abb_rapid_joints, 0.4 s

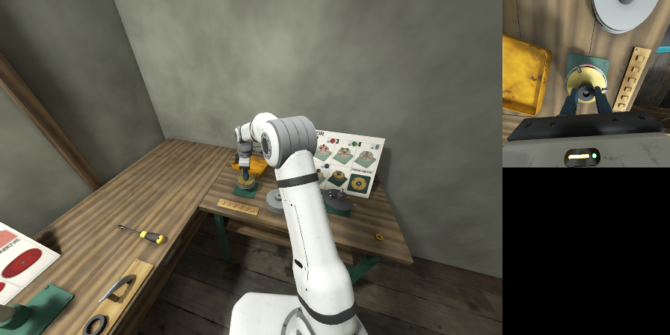R joints -21 38 82 0 60 110, 632 224 105, 0 0 -100, -100 -3 0, 31. Torso joints 380. Base. Camera 9 155 662, 77 5 -63, 7 -100 0
MoveAbsJ [-21.4,38.1,82.0,0.0,60.1,109.9], vmax, fine, tool0;
g_MoveTo 31.1;
Set_torso [380.0];
Set_base [0.0,0.0,0.0];

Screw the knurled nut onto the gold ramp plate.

MoveAbsJ [-21.3,38.2,82.1,0.2,59.9,146.9], vmax, fine, tool0;
g_MoveTo 25.8;
